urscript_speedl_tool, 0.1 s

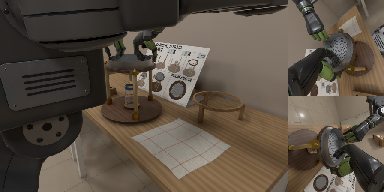R 16 143 758, 25 87 43, -86 0 51, 37, tips 15 21 125, 24 73 126, 7 73 125, -10 40 66, -21 39 60. L -135 145 849, 5 98 21, -86 -7 51, 37, tips 15 -21 124, 24 -73 125, 6 -73 125, -10 -40 66, -22 -39 59. Base. Camera 395, 0 38 93, 100 1 0

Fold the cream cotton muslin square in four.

speedl(in_tool([-0.053, -0.003, -0.107, 0.00, 0.00, 0.00]), a=5) # right
rq_move(157) # right
set_thumb([0.000, 0.000, 0.000]) # right
set_index([0.000, 0.000, 0.000]) # right
set_middle([0.000, 0.000, 0.000]) # right
set_ring([0.000, 0.000, 0.000]) # right
set_little([0.000, 0.000, 0.000]) # right
speedl(in_tool([-0.024, 0.009, -0.105, 0.00, 0.00, 0.00]), a=5) # left
rq_move(156) # left
set_thumb([0.000, 0.000, 0.000]) # left
set_index([0.000, 0.000, 0.000]) # left
set_middle([0.000, 0.000, 0.000]) # left
set_ring([0.000, 0.000, 0.000]) # left
set_little([0.000, 0.000, 0.000]) # left
set_base([0.000, 0.000, 0.00])
